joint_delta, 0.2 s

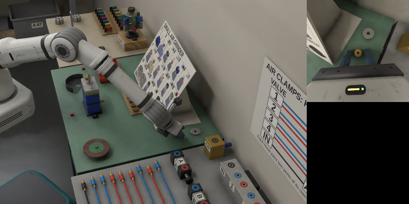R joints 68 63 66 47 46 79, 442 -637 21, 57 -1 -82, 0 -100 1, 42. Torso joints 544. Base. Camera -528 -1378 1128, 59 52 -62, 67 -74 1

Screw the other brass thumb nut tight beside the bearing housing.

R500501500501499499460 B500500500
